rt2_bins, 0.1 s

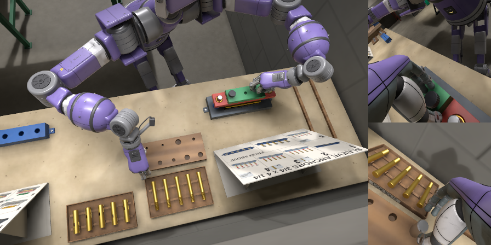R 504 -373 82, 0 0 -100, 94 -35 0, 41, tips 15 19 124, 24 75 125, 6 75 125, -10 40 66. L 520 172 137, 0 1 -100, 67 74 1, 43, tips 15 -18 124, 24 -75 126, 6 -76 126, -10 -40 66. Base. Camera 657 -340 920, -23 21 -95, 56 82 4

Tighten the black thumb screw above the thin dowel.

0 128 128 128 128 128 128 144 128 128 128 128 128 128 128 128 128 128 128 128 128 128 128 128 128 164 143 128 128 128 128 128 128 128 128 128 128 128 128 128 128 128
